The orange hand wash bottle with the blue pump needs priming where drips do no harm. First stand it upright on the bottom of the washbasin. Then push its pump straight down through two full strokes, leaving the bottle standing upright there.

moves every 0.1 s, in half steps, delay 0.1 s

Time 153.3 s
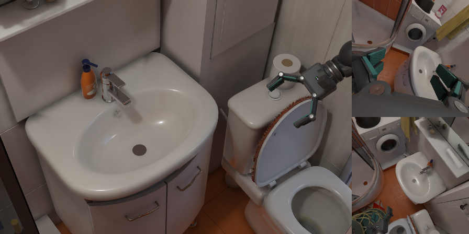C550 R578752468422554469448472580112e732679515

hold
R498500500
R496498499
R492496500498502500500
R485496501494504501500
R479494504494504501500e480488496
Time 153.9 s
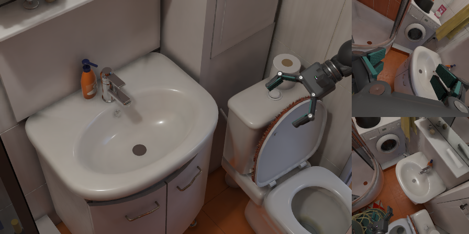C550 R576751468422554469449473582112e730679515

R473494505492506500500e473482492
R469492504490508500500e471482492
R463490509489510502500e467480491
R456490513489512502500
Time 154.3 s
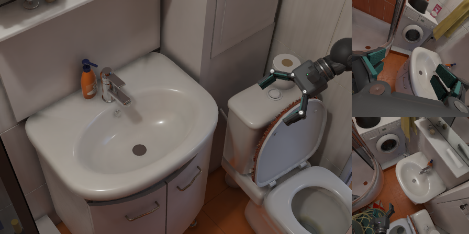C550 R569749470420551469454479586112e724675513

R452492515487514501500
R447492518487516501500
R445492521487518501500
R442492525489520502500
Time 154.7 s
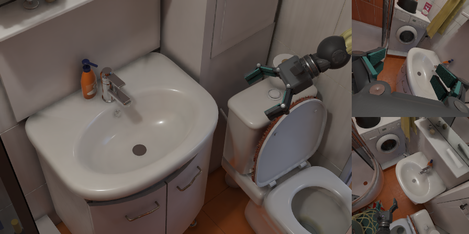C550 R558747474416548474465488593112e713670511

R439496528489522502500e441470478
R439498530490524500500e439474477
R440502535492526500500e437476477
R439506538492530498500e433476476
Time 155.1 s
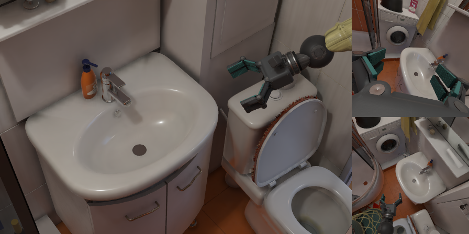C550 R545747481412546486481495598112e699665507

R441510539495530497500e433480478
R445512540495530497500e435482476
R451516539495528497500e436486474
R455518538497528495500e436488474
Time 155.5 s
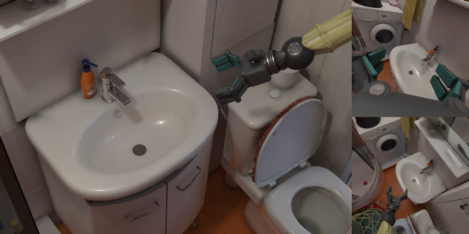C550 R532750490413548502503501600112e685661502

R458520534497528493500e438490475
R463522531498526491500e440492475
R470524528500526492500e444494474
R474524525500524492500e446494475
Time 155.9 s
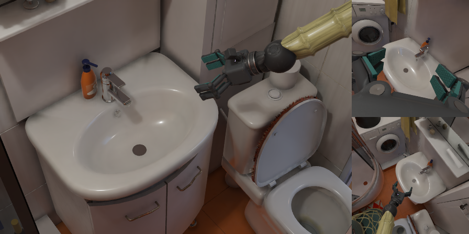C550 R524755498418554518523502597112e672659496

R479524520500522492500e450496475
R482522517500520492500e455498479
R487522514500518492500e461498482
R489520512500514492500e465498483
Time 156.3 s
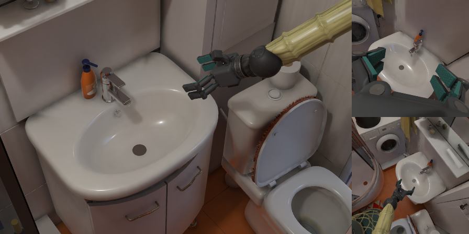C550 R520760502425559530538501593112e662659492

R492516509499512494500e473500484
R493514505499510494500e477500485
R495508503499508496500
R498506502
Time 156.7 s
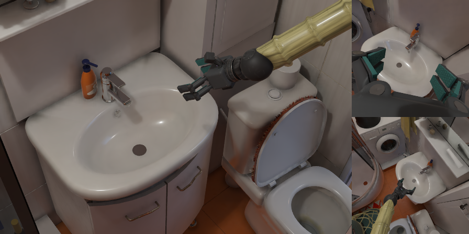C550 R518763503430563535545500589112e657659489

R500502500500502498500
R500500500
hold
hold
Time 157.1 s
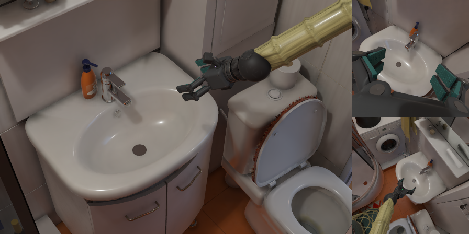C550 R518763503431563535546500589112e656659488

hold
R479504512500500500460
R456508524500500500460
R431514537500500500460
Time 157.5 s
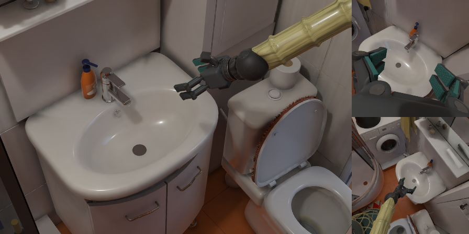C550 R514764506431563535546500589090e652660488

R417516544500500500460
R410516549500500502473
R408516550502500502500
R407516552
